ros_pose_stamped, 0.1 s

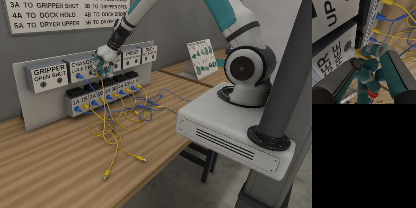R 719 28 232, 40 28 -87, -74 66 -13, 29, tips 0 29 99, 9 -7 145, 16 22 108, -10 7 145, 14 5 118. Base. Camera -81 675 593, 51 -74 -45, -80 -60 9
pose: {position: {x: 0.7193, y: 0.0278, z: 0.2324}, orientation: {x: -0.410, y: 0.876, z: 0.045, w: 0.251}}
gripper: {position: 0.0293}
thumb: {thumb_x: 0.0000, thumb_y: 0.0285, thumb_z: 0.0989}
index: {index_x: 0.0094, index_y: -0.0071, index_z: 0.1450}
middle: {middle_x: 0.0157, middle_y: 0.0221, middle_z: 0.1081}
ring: {ring_x: -0.0100, ring_y: 0.0072, ring_z: 0.1452}
little: {little_x: 0.0144, little_y: 0.0047, little_z: 0.1185}
base: {forward: 0.0000, left: 0.0000, turn_left: 0.000}

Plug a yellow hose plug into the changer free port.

pose: {position: {x: 0.7221, y: 0.0277, z: 0.2322}, orientation: {x: -0.413, y: 0.877, z: 0.050, w: 0.238}}
gripper: {position: 0.0253}
thumb: {thumb_x: 0.0000, thumb_y: 0.0279, thumb_z: 0.1004}
index: {index_x: -0.0071, index_y: 0.0026, index_z: 0.1329}
middle: {middle_x: 0.0156, middle_y: 0.0222, middle_z: 0.1082}
ring: {ring_x: 0.0048, ring_y: -0.0049, ring_z: 0.1332}
little: {little_x: 0.0156, little_y: 0.0054, little_z: 0.1164}
